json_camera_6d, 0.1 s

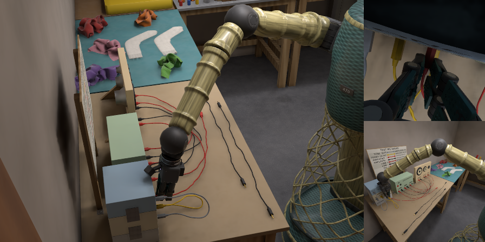R -60 247 1507, -15 81 56, -19 -58 79, 11. Base. Camera 1193, -3 -81 -59
{"arm": {"position": [-0.060, 0.247, 1.507], "rotation": [-0.969, -0.013, -0.247, -0.193, -0.585, 0.788], "gripper": 0.011}, "base": [0.000, 0.000, 0.000]}

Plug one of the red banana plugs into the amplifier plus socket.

{"arm": {"position": [-0.062, 0.246, 1.507], "rotation": [-0.968, -0.020, -0.248, -0.190, -0.585, 0.789], "gripper": 0.000}, "base": [0.000, 0.000, 0.000]}
